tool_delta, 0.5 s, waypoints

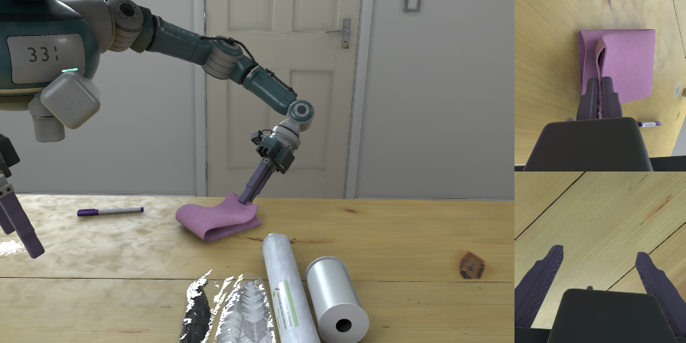R -308 315 613, 22 95 21, 70 0 -72, 80. L -14 415 991, -51 68 -53, -47 -73 -49, 3. Camera 452, 1 33 94, 100 -2 0

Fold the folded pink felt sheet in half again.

R500500500 L501494503498499501513
